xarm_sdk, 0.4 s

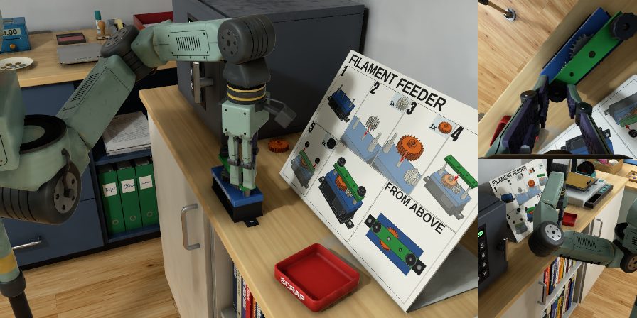R 583 -40 959, 1 0 -100, 70 71 1, 24. Base. Camera 343 -724 1405, 27 82 -50, 95 -31 0
arm.set_servo_cartesian([583.3, -40.3, 959.2, 179.5, 0.2, 135.6])
arm.set_gripper_position(167)
base.move(0.0, 0.0, 0.0)

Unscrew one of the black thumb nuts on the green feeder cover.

arm.set_servo_cartesian([583.0, -40.8, 959.3, 179.4, 0.2, 169.7])
arm.set_gripper_position(0)
